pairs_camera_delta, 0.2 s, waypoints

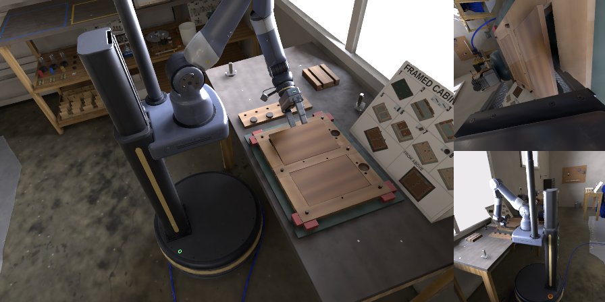R 258 -96 1077, 31 94 -12, -9 16 98, 100. Base. Camera 846, -10 -67 -74

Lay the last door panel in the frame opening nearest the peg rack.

position x=-2 y=-3 z=+3 rotation rx=+0.1 ry=+0.1 rz=+0.0 grip=-1 | base forward=+0 left=+0 turn_left=+0.0
